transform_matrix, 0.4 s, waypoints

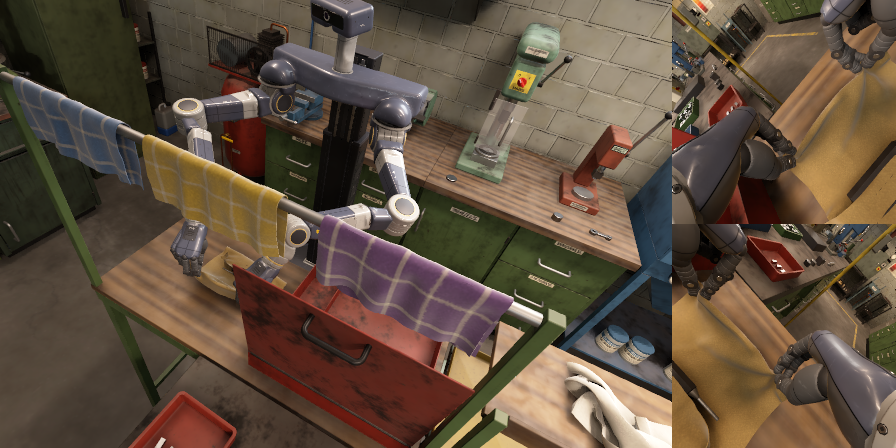R 660 -81 62, 5 2 -100, 95 29 6, 0, tips 17 45 121, 23 57 125, 6 54 124, -10 43 56, -22 42 51. L 667 93 59, 6 -2 -100, -93 35 -6, 0, tips 15 -36 126, 24 -47 125, 8 -48 126, -10 -43 56, -22 -42 51. Base. Camera 1132 448 873, -71 -24 -66, -44 89 15
right matrix: -0.293 0.954 0.055 0.660 0.956 0.292 0.023 -0.081 0.006 0.059 -0.998 0.062; gripper: 0.000; thumb: 0.017 0.045 0.121; index: 0.023 0.057 0.125; middle: 0.006 0.054 0.124; ring: -0.010 0.043 0.056; little: -0.022 0.042 0.051
left matrix: -0.353 -0.934 0.058 0.667 -0.936 0.352 -0.020 0.093 -0.002 -0.061 -0.998 0.059; gripper: 0.000; thumb: 0.015 -0.036 0.126; index: 0.024 -0.047 0.125; middle: 0.008 -0.048 0.126; ring: -0.010 -0.043 0.056; little: -0.022 -0.042 0.051
base: 0.000 0.000 0.000

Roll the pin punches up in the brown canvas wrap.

right matrix: -0.287 0.954 0.093 0.640 0.958 0.282 0.057 -0.083 0.029 0.106 -0.994 0.077; thumb: 0.017 0.057 0.116; index: 0.021 0.047 0.121; middle: 0.006 0.047 0.120; ring: -0.010 0.042 0.056; little: -0.021 0.042 0.051
left matrix: -0.344 -0.934 0.093 0.646 -0.939 0.340 -0.058 0.099 0.023 -0.108 -0.994 0.077; thumb: 0.018 -0.064 0.114; index: 0.020 -0.038 0.121; middle: 0.004 -0.037 0.119; little: -0.021 -0.041 0.051
base: 0.000 0.000 -0.001
